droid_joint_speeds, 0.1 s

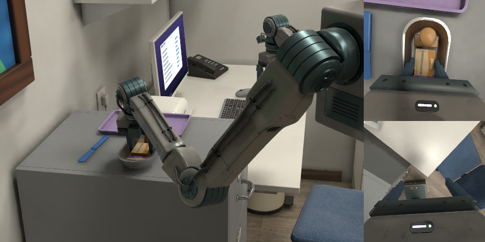R joints 48 0 68 0 -116 0, 724 -239 84, 0 0 -100, 0 -100 0, 110. L joints 28 18 89 30 -105 -41, 647 332 29, 21 -20 -96, -70 -71 0, 48. Torso joints 919. Camera -790 1085 793, 78 -49 -39, -54 -84 -3

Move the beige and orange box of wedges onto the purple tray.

[0.00, 0.00, 0.00, 0.00, 0.00, 0.00, 0.00, 0.05, 0.03, 0.10, 0.05, -0.14, 0.06, 0.62, 0.001]
